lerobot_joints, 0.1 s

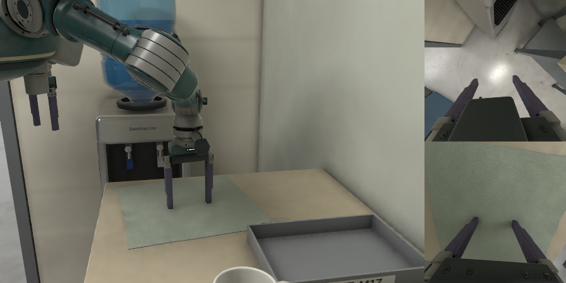R joints 9 72 -43 108 61 -66 -21, 232 -333 13, 0 0 -100, -80 60 0, 78. L joints 56 61 -78 136 66 -89 73, 226 190 115, 0 0 -100, 0 -100 0, 80. Torso joints 689. Camera -412 -857 409, 78 55 -30, 58 -81 0
{"right_j1.pos": 9.2, "right_j2.pos": 71.9, "right_j3.pos": -43.1, "right_j4.pos": 107.8, "right_j5.pos": 60.6, "right_j6.pos": -65.8, "right_j7.pos": -20.8, "right_grip.pos": 97, "left_j1.pos": 56.4, "left_j2.pos": 60.6, "left_j3.pos": -77.9, "left_j4.pos": 135.5, "left_j5.pos": 66.3, "left_j6.pos": -89.2, "left_j7.pos": 73.3, "left_grip.pos": 100, "t1.pos": 689.5}

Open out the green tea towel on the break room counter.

{"right_j1.pos": 9.5, "right_j2.pos": 71.4, "right_j3.pos": -43.2, "right_j4.pos": 106.4, "right_j5.pos": 60.8, "right_j6.pos": -65.5, "right_j7.pos": -22.5, "right_grip.pos": 97, "left_j1.pos": 56.5, "left_j2.pos": 60.7, "left_j3.pos": -77.9, "left_j4.pos": 135.6, "left_j5.pos": 66.4, "left_j6.pos": -89.2, "left_j7.pos": 73.3, "left_grip.pos": 100, "t1.pos": 689.1}
